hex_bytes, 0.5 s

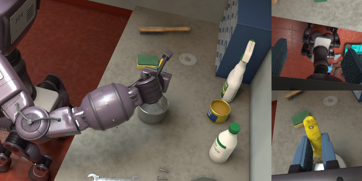R 149 743 729, 29 43 85, 94 1 -33, 18. L 62 580 1011, 0 100 0, -25 0 -97, 94. Camera 959, 7 76 65, 100 -9 0

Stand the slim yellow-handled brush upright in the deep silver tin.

6688279407F67EE7EEFED8007FF800800800800000
